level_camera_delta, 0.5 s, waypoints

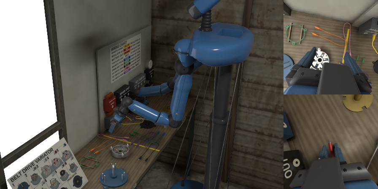R 42 1239 2441, 33 86 39, 76 0 -65, 26. L -171 1087 1881, -38 91 19, 44 0 90, 94. Base. Camera 1256, 0 41 91, 100 -1 0

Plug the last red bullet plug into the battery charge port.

R500500500500500500474 L500500501 B500500500
